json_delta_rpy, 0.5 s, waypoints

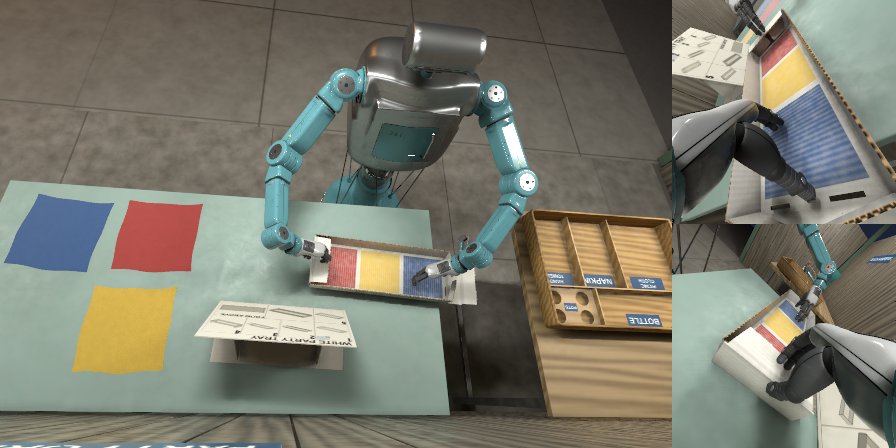R 526 -295 868, 1 15 -99, 8 99 15, 32, tips 15 23 124, 21 70 125, 4 70 125. L 567 127 819, 6 7 -100, -22 97 5, 96, tips 15 12 123, 21 -105 124, 4 -107 124. Base. Camera 960 -376 2076, -42 11 -90, 0 99 13

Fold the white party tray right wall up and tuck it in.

{"right": {"position": {"x": 0.7, "y": -2.1, "z": -16.9}, "rotation": {"roll": -3.1, "pitch": 0.4, "yaw": 0.1}, "grip": 0.34, "thumb": {"thumb_x": 0.3, "thumb_y": -0.3, "thumb_z": 0.4}, "index": {"index_x": 0.5, "index_y": 0.5, "index_z": -0.2}, "middle": {"middle_x": 0.0, "middle_y": 1.0, "middle_z": 0.1}}, "left": {"position": {"x": -2.9, "y": 3.9, "z": -15.0}, "rotation": {"roll": 3.1, "pitch": 1.7, "yaw": 0.0}, "thumb": {"thumb_x": 0.1, "thumb_y": -0.3, "thumb_z": 0.2}, "index": {"index_x": 0.1, "index_y": -0.1, "index_z": 0.0}, "middle": {"middle_x": 0.0, "middle_y": 3.3, "middle_z": 2.2}}, "base": {"forward": 0.1, "left": 0.0, "turn_left": 0.0}}
